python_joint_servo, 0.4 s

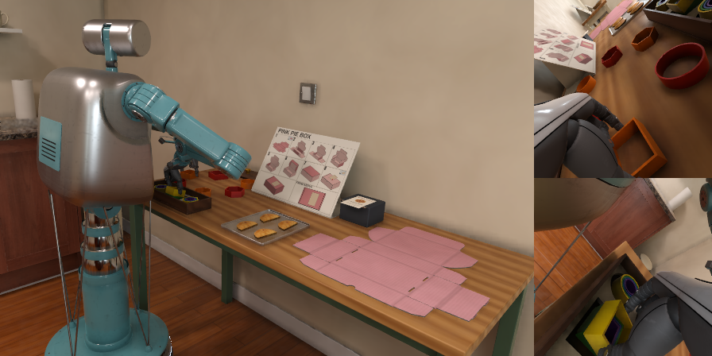R joints 54 43 -85 135 42 -56 -3, 284 -42 49, 16 1 -99, -1 100 1, 30, tips 16 15 125, 15 75 125, 7 45 62. L joints 68 44 -79 78 104 -52 -59, 521 199 24, 0 -1 -100, -20 98 -1, 52, tips 15 -1 124, 15 -92 126, 6 -43 74. Torso joints 290. Base. Camera -602 -1400 562, 69 67 -28, 71 -71 4
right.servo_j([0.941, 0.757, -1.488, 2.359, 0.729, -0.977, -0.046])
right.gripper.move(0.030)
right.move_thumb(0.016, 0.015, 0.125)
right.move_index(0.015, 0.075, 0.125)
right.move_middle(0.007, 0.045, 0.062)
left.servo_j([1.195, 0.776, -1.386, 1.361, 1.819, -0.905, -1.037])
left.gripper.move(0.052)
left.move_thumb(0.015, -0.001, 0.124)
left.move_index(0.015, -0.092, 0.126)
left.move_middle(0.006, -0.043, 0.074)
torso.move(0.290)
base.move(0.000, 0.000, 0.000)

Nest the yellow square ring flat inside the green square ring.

right.servo_j([0.861, 0.763, -1.512, 2.419, 0.477, -1.005, -0.018])
right.gripper.move(0.015)
right.move_thumb(0.016, 0.029, 0.123)
right.move_index(0.016, 0.062, 0.123)
left.servo_j([1.195, 0.775, -1.386, 1.359, 1.819, -0.905, -1.038])
